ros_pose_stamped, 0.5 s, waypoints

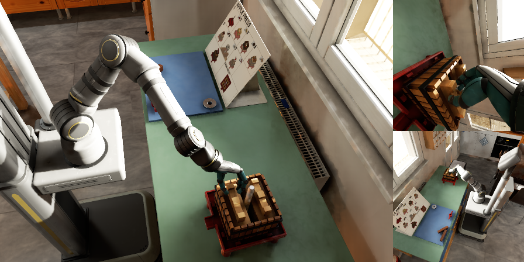R 492 -281 176, 3 -49 -87, 100 6 0, 24, tips 12 22 104, 18 60 105, 3 57 105. Base. Camera 289 -677 987, 14 61 -78, 98 -22 1
pose: {position: {x: 0.4916, y: -0.2806, z: 0.1756}, orientation: {x: 0.665, y: 0.702, z: -0.173, w: 0.186}}
gripper: {position: 0.0243}
thumb: {thumb_x: 0.0124, thumb_y: 0.0218, thumb_z: 0.1039}
index: {index_x: 0.0182, index_y: 0.0601, index_z: 0.1053}
middle: {middle_x: 0.0030, middle_y: 0.0574, middle_z: 0.1048}
base: {forward: 0.0000, left: 0.0000, turn_left: 0.000}

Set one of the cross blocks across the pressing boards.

pose: {position: {x: 0.4893, y: -0.2534, z: 0.2122}, orientation: {x: 0.665, y: 0.702, z: -0.173, w: 0.185}}
gripper: {position: 0.0253}
thumb: {thumb_x: 0.0124, thumb_y: 0.0199, thumb_z: 0.1039}
index: {index_x: 0.0176, index_y: 0.0582, index_z: 0.1055}
middle: {middle_x: 0.0030, middle_y: 0.0584, middle_z: 0.1047}
base: {forward: 0.0000, left: -0.0001, turn_left: 0.000}
